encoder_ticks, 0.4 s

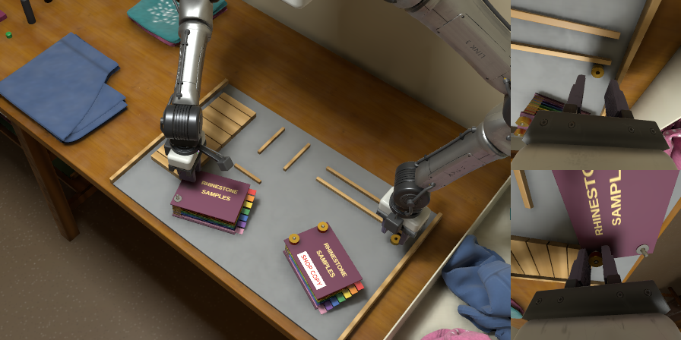R joints -17 2 -34 87 -8 -73 104, 197 -48 896, 0 0 -100, 93 37 0, 21. L joints -31 54 -49 91 7 -31 61, 9 396 881, 0 -1 -100, -1 100 -1, 34. Torso joints 704. Base. Camera 799 666 2185, -44 -38 -81, -65 76 0
1854,2066,1663,3043,1953,1221,3227,21,1695,2662,1492,3088,2133,1690,2747,34,704,0,0,2048

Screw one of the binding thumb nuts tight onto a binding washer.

1805,1973,1786,3041,1882,1247,3489,35,1696,2661,1492,3086,2133,1690,2746,34,705,0,0,2048
